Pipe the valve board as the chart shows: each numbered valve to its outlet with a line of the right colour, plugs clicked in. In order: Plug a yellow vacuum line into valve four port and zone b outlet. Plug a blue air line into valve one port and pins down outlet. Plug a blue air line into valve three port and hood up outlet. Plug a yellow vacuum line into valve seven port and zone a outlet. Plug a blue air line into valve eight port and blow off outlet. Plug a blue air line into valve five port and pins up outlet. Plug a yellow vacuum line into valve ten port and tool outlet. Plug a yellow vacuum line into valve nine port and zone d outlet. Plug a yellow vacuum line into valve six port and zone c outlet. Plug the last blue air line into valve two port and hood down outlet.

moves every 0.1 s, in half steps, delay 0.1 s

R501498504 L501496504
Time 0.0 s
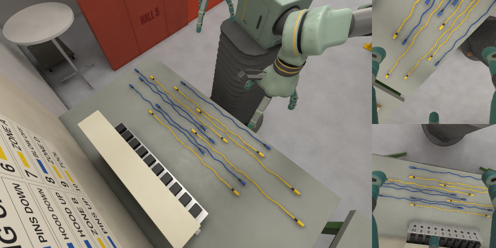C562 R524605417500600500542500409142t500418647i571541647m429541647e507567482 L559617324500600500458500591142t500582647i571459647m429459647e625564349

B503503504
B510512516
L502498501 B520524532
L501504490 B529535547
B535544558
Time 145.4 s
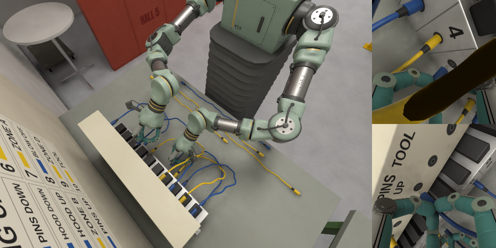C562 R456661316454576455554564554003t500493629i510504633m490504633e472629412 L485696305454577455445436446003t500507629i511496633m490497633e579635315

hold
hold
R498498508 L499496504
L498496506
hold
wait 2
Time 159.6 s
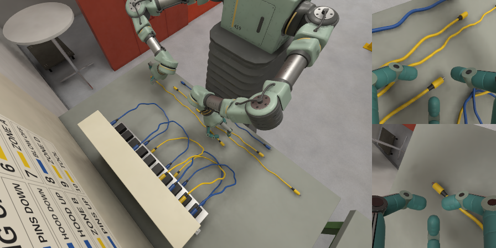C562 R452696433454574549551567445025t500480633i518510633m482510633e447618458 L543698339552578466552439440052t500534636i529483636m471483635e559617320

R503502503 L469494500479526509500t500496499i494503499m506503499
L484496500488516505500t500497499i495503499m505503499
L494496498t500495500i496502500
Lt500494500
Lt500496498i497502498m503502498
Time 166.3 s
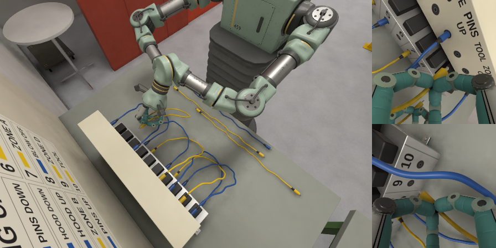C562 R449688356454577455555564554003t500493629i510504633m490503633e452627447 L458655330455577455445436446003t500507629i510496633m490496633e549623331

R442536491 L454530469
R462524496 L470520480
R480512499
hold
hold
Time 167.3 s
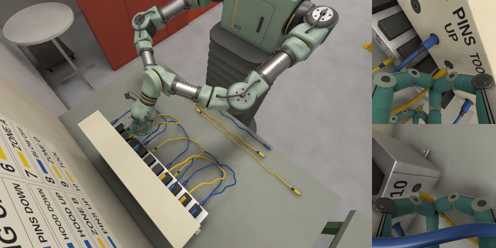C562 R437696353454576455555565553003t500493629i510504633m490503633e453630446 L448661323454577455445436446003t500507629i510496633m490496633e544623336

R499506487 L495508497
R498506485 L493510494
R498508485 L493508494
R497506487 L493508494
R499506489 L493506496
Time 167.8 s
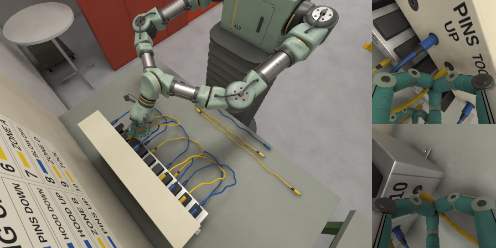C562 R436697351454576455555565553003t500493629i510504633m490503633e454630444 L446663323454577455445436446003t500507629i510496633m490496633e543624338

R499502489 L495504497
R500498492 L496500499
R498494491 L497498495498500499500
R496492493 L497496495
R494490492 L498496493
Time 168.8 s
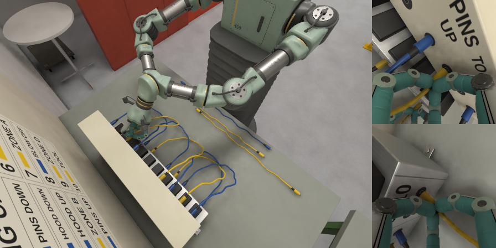C562 R435698349454577455555564553003t500493629i510504633m490504633e455631442 L444664322454577455445436447003t500506629i510496633m490496633e541623340

R497494497
R493494496t500505498i485492488m516492488 L500496494t500495498i484507488m515507488
R487492494t500507496i482491485m519491484 L496494491t500493496i482509485m518509485
R483492493m519490484 L491494485i481509485m518509484
R480492489i481490484m520490483 L486492482i481510484
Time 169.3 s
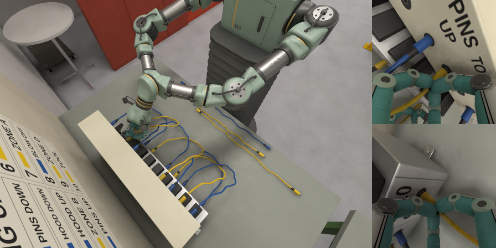C562 R435698349454577455555564554002t500495628i510505634m490505634e455630442 L444664321454577455445436447002t500505628i510495633m490495633e541623340

R479492486t500506496 L487494480t500494497
L488494482m519510484
R487494493 L497496489
R494496498m520489483 L502498494499500502500
R499496504 L506498500
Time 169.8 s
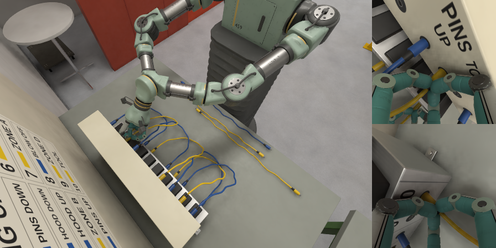C562 R434697348455577455555564554002t500496628i510505634m490505634e455630440 L443664320454577455445436447002t500504628i510494634m490494634e539621342

R504498507 L509498505
R506498508 L511498505
hold
R504496507
hold
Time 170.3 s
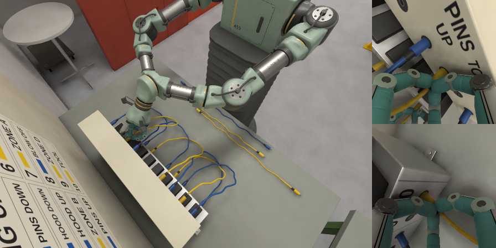C562 R434698348454577455555564553002t500495629i510504634m490504634e454630442 L443664321454576455445436447002t500505629i510495634m490496634e541623340

hold
hold
R505496505 L509496505i481510483
R508496508t500504498i485493488m515493487 L511496507t500496498i485507488m515507488
R511494511t500495502i497500495m504500495 L514494510t500505502i496500495m503500495
R517490515t500493503i501503498m499503498 L515488514t500507503i501497498m499498498
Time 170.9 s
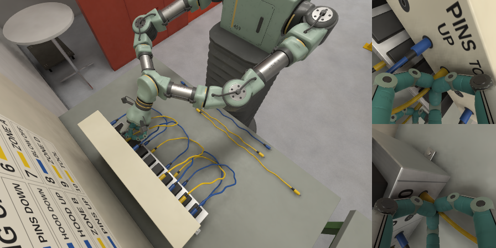C562 R434698349454576455555565553002t500494629i510503634m490503634e454630442 L443664321454576455445435447002t500506629i510497634m490496634e541623339

R522478518t500487504i506507499m493507499 L520478518t500513504i506493499m493494499
R529466522498500501500i507507500m492507500 L527466522i507493500m493493500
R549456519491500510500t500495501i506504500m494504500 L552460524t500506501i506496500m495496500
R575452520480500520500i502501500m498501500 L579458529t500501500i502499500
R603448532471500532500 L609460535
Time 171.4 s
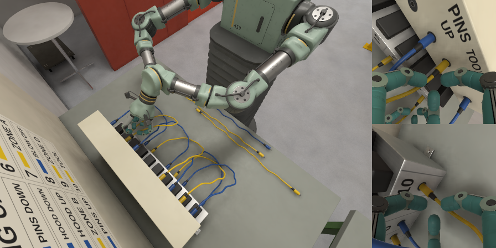C562 R438694352453575454554566552022t500481633i516510632m483510633e453629446 L447660324454576455445435447021t500519633i516490633m484490632e543623337

R623442549463500538500m501499500 L629464545
R632440572463500540500 L639468552
R628444586464500536500e526578542 L635474554
R591460570475500524500e515540521 L596482542
R553478543e498492491 L555492525
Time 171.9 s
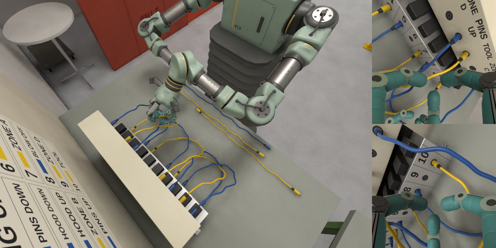C562 R462682364438549439535587535021t500481633i516510632m484509632e456641454 L473653334453576455446435447022t500519633i516490632m484490632e556626325

Re485450465
R506496502498500501500e480430451
Re481424447
R502496501e488424443
Re490422444
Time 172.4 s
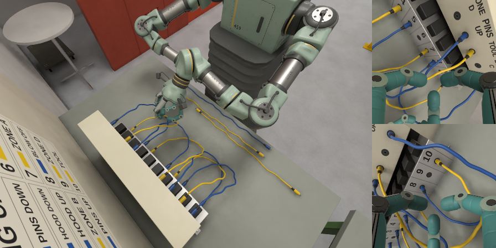C562 R466680367436544436531590530021t500481633i516510632m484509632e454635449 L477653335454576455445436447022t500519633i516490632m484490632e559626323

Re496420439
R509496506502502501500t500495500i504502500m495503500e501432440 L515498500t500502500i501500500m499499500
R533490525499508502500t500487500i512506500m488507500e511484457 L557504496500494500500
R561484543499512502500t500485505i518510510m482511510e522544481 L604512488500488500500
R575488545503518497500t500479513i520512514m480512514e528584495 L639522469500482500500m499500500
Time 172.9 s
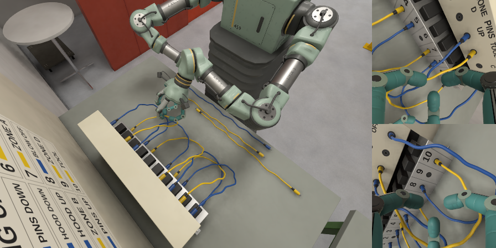C562 R467680369435543438532590530038t500473633i523513633m477513633e453622439 L480653335454576454446435446024t500520633i517490633m483490632e560626322

R571496536509522490500t500484512i515509511m485509511e536598497 L652532451500478500500
R562504525514526485500e543600495 L651540437500474500500
R557510519516526479500e545584485 L649544432501474498500
R556512517514524479500e531504440 L635542435501474498500
R547510517511522480500t500498499e520442408 L624538438501476498500
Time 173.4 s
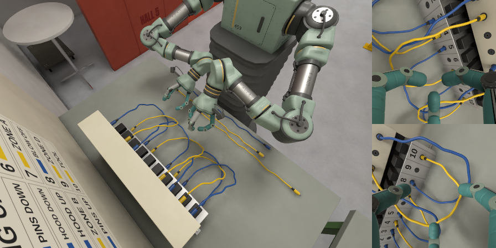C562 R479680375430551450542586530078t500454647i541524646m459524646e460640438 L506659326460576448454435439024t500520633i517490633m482490632e581627311

R545508516511522482500t500498500e517402389 L622538439500476500500
R544508520513526481500e523406397 L630540433498476499500
R548510521514530479500e533420405 L638542431498472499500
R552510522512534478500e540428413 L644542433498468499500
R552514522510542478500e549432416 L645544437498458499500
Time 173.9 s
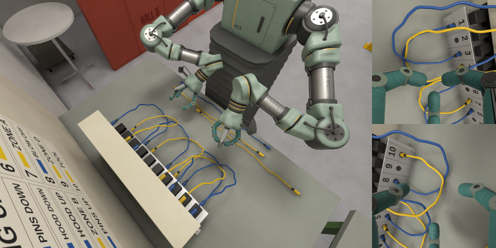C562 R488683378432564465558577528079t500452646i541524646m459524646e465626419 L532668313470576443465435433024t500520633i517490633m482490632e607630306

R552516522507554481500e555436417 L645548443498448499500
R547518519504566485500 L641550451498436499500
R543518516501576488500 L636554457498426499500
R538520512500582492500 L623552466498420499500
R535520509499584496500e551490458 L612550476498416499500
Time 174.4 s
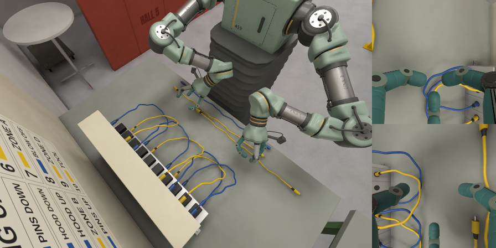C562 R499687383433574497574567503079t500452646i541524646m459524646e477614402 L564679300495576435495435425024t500520633i517490633m482490632e629631308

R531520508501586498500e544500466 L602548484498416499500e499486496
R529520508500584500500e533512478 L597546484499414498500e490472489
R525518509500582500500e522518487 L591542485497418497500e493470488
R522516510500574500500e517518492 L584536487497424497500e496476491
R516512508500560500500e509516496 L569530491498438499500
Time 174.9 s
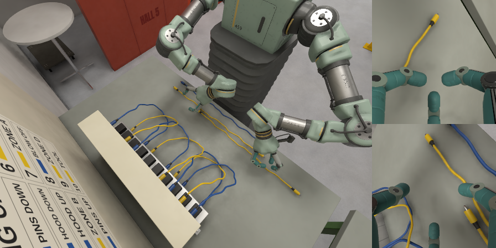C562 R505691385441575531566567465079t500452646i541524646m459524646e485613395 L584689296529575441533434432024t500520633i517490633m482490632e630628307

R513508507500544500500e507508496 L551520495498454499500
R507504504500528500500e505504497 L533512499500472500500
Re502504499
hold
hold
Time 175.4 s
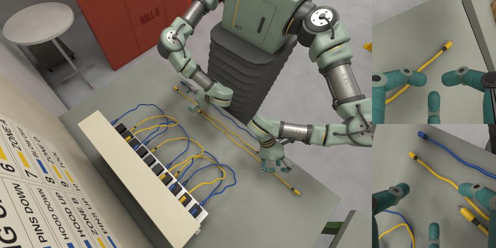C562 R507693386453574548552567447079t500452646i541524646m459524646e487614395 L595694295546574452551433446024t500520633i517490633m482490632e631626307

hold
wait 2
R499498504 L499496504
R498498506 L497494505
L496494507
R498498506
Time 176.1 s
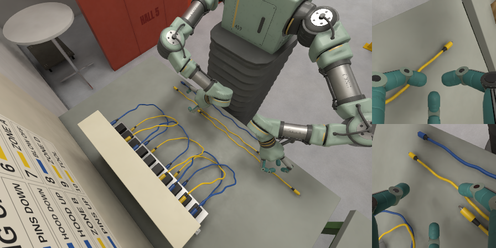C562 R507694386454574548552567447079t500452646i541524646m459524646e486614395 L594693295546574452551433446024t500520633i517490633m482490632e631626307

hold
R499498504
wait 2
B500505500
B500517500
B500531499
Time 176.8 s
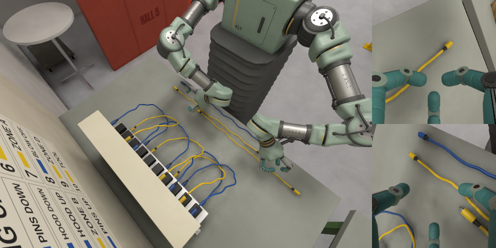C562 R507694386454574548552567447079t500452646i541524646m459524646e486614395 L594693295546574452551433446024t500520633i517490633m482490632e631626306

L507502496 B500541499
B500542500
B500536500
B500522500
hold
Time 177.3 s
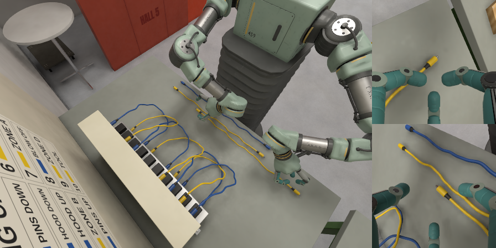C562 R521693373453574549551568447079t500452646i541524646m459524646e499614382 L608694281546575452552434446024t500520633i517490633m482490632e643626294

hold
hold
hold
hold
hold
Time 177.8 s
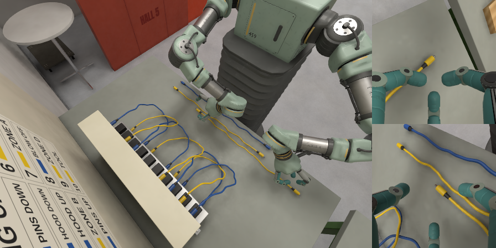C562 R519694374454575548552566446079t500452646i541524646m459524646e499614382 L606693282547574451551433446024t500520633i517490633m482490632e644626292

hold
hold
hold
hold
hold
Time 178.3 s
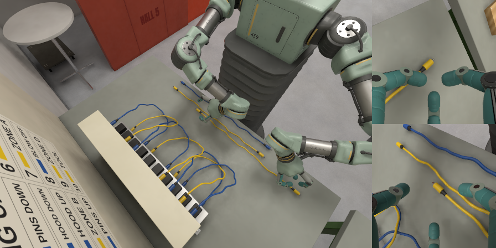C562 R521694372454574548551567446079t500452646i541524646m459524646e500614381 L608694281546574452551433446024t500520633i517490633m482490632e644626292

hold
hold
R491502502496496501500 L501498502
R478508505489492501500 L499500504
R457516507479486503500
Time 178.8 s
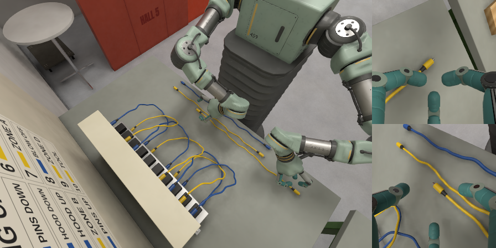C562 R521694372453574548551567446079t500452646i541524646m459524646e500614381 L608694281546574452551433446024t500520633i517490633m482490632e644626293

R447526506472482503500 L499500504
R449538505474484503500 L501500502
R463546500481488503500 L501502502
R472540490 L501502502500502500500
R470526480e490538520 L501502502
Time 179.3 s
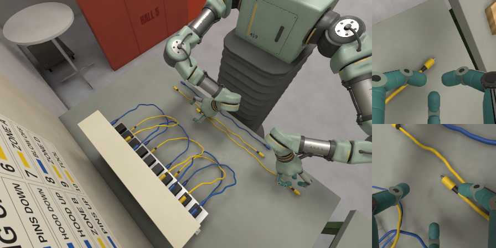C562 R512700372448579532556560442079t500452646i541524646m459524646e492619388 L608694281546574452551433446024t500520633i517490633m482490632e644627293

R465510470 L502502501
R463498467
R472478474500500500500 L501500502
R491462487504498499500t500504500i496499500m503498500 L501500502
R528456503515494500500t500510493i490494491m510494491 L503502503
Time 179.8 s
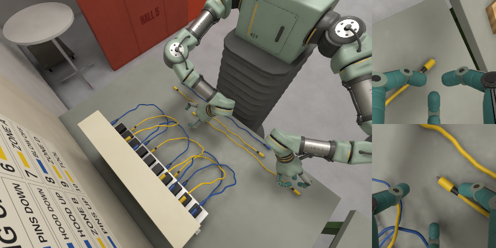C562 R506703367448580530556559442079t500452646i541524646m459524646e490623391 L608695281546574452551433446024t500520633i517490633m482490632e645627293

R562464516525492498500t500512490i490494490m510494490 L503502503
R570478519527492499500t500512488i489494488m511494488 L503502503
R558486515523494498500t500510492i490495493m510494493 L501502502498502501500
R532492511515496500500t500507496i490495496m510494496
R514496508i495497499m506497499
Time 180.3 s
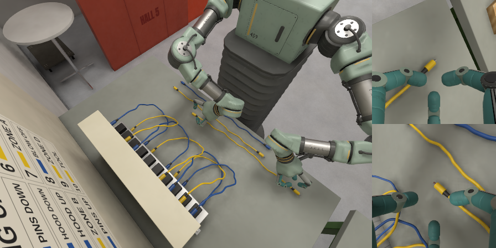C562 R514697368447575538559566453045t500469634i526515634m474515634e497617383 L609696280546574451551433446024t500520633i517490633m482490632e645628293

Rt500503500i496497500m505497500 L498496506500500500500
R501498504t500504500i496497500m504498500
Rt500506500i497498500
Rt500504499i498499499m502499499
Rt500506497i494496496m507496496
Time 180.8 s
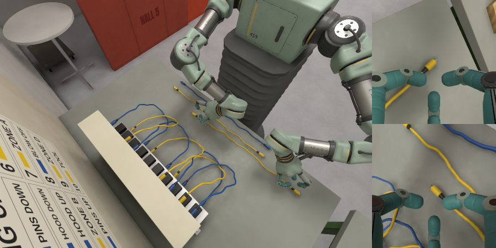C562 R516696369446574540559567456029t500475633i519511633m482511633e499617382 L608697281545574451551433446024t500520633i517490633m482490632e646628293

R499498502t500500499i498499499m502499499 L501498502
R495506505t500503498i494497497m505497497 L504504499
R490516508t500499502i503502502m496502502e493526511 L510514494
R480532513e487540519 L516530486
R473544518e483552526 L522544481
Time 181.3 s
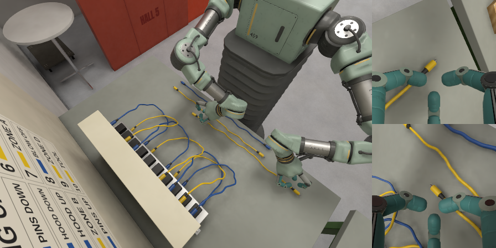C562 R516697369446574540559567456018t500480631i514508630m487508630e499618382 L609697280545574451551433446024t500520633i517490633m482490632e646629294

R473554518 L522552481
R477554515 L518552486
R487548511 L511544490
R494536509 L505534497
R497522505500500500500 L502520501
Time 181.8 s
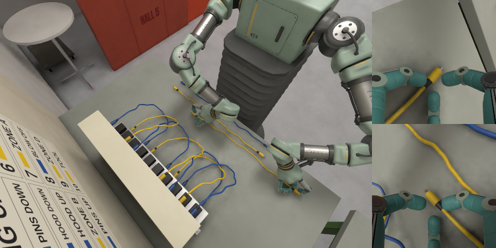C562 R511707371446574540559567456025t500479633i518510632m482510632e496627387 L613707276546574451551433446024t500520633i517490633m482490632e649634296

hold
Rt500506500i496499501m504499501 L501508502t500495500i496500501m504500501
Lm504500501
Rt500505500i496500501m504500501 Lt500495500i496500501m504500501
Rt500504500i495500501m505500501 Lt500496500i495500501m505500501
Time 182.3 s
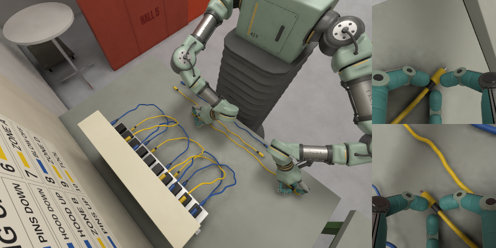C562 R511709371447575540560567455018t500484633i516506632m484506632e497630388 L613709276545575451551433445018t500517633i516494632m484494632e649635297

R498504506t500504500i495500501m505500501 Lt500496500i495499501m505500501
Rt500504500i495500501m505500501 Lt500496500i495499501m505500501
Rt500499500i495500500m505500500 Lt500501500i494500500m505500500
Rt500499500i495499500m505499500 Li499498500m505501500
Rt500501499i497500498m503500498 Lt500499499i497499498m503499498
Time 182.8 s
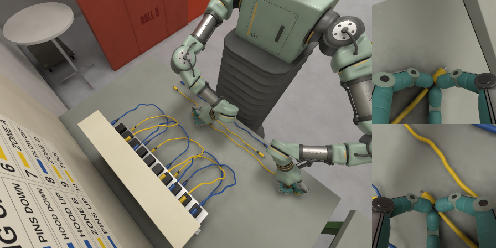C562 R511709371446574540560567455008t500487633i511504633m489504633e497630388 L613709276545575451551433445008t500513633i511496633m489496633e649635297

Rt500505497i494499495m506499495 Lt500495497i494500496m506500496
R499496504t500506497i493499495m507499495 L503498503t500494497i492501495m506501495
R501486502i492498495m508498495 L503486503t500494497i491502495m507502495
R504468499i491497494m509497494 L499468504i490502494m508503494
R507444496i490496493m510496493 L496446507i490503493m510504493
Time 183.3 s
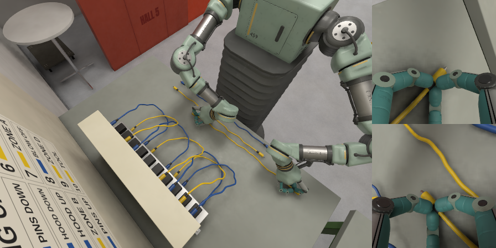C562 R511709371447574540559567456006t500489631i511504633m490504633e497629388 L613709276545575451551433445007t500511631i511496633m490496633e649635297

R510430494t500503499i489496493m510496493e498444483 L491430510t500497499i489504492m511504492
R510430494e497448487 L491428512t500500501i491503494m508502494
R509446496t500503499e498460491 L491442510t500499500i492502495m508502495
Rt500503499m511496492
R502484501i489496492 L497484505
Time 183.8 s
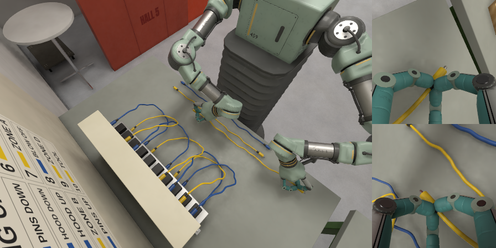C562 R512699370446574540559567456003t500492629i510503633m490503633e496620385 L612700277545574451551433446004t500509630i511496633m490497632e649629295

hold
hold
hold
R495494505500496500500 L489490510500504500500
R486488505500490500500 L476480514500512500500
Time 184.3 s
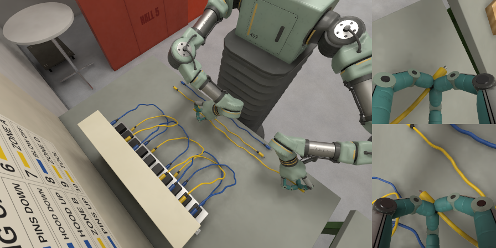C562 R512697370446574541559567456003t500493629i510504633m490503633e496618384 L611697277545574451551433446004t500508629i511496633m490497633e649628294

R471480507498478499500 L450462524500526500500
R457470507499466498500 L425444534500540500500
R444460510499454498500 L397426543500552500500e428464477
R432454513499446498500 L377414550502562501500e408442471
R426448515498440499500 L368404554502566501500e398426471
